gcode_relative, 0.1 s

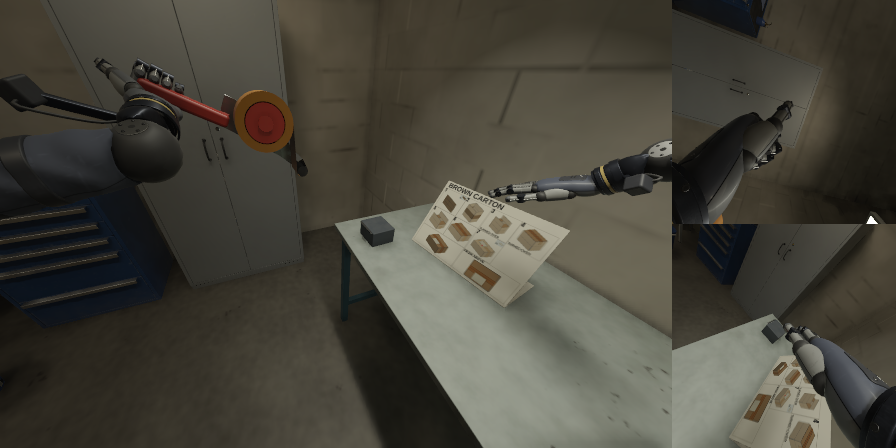R 587 -507 1129, 11 7 -99, 79 60 13, 29, tips 55 104 75, 27 143 97, 4 153 102, -18 145 98, -40 123 85. L 616 263 1465, 64 -14 75, -62 -68 40, 0, tips 65 -95 80, 22 -42 66, 5 -40 66, -11 -38 65, -28 -41 69. Base. Head -3 34. Camera 141 -5 1436, 83 -4 -56, -5 -100 0

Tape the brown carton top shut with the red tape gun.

T1 G91 G1 X-0.1 Y-0.3 Z0.2 A0.0 B0.0 C0.0 S29.6
M100 (base) 23.9 0.3 1.5
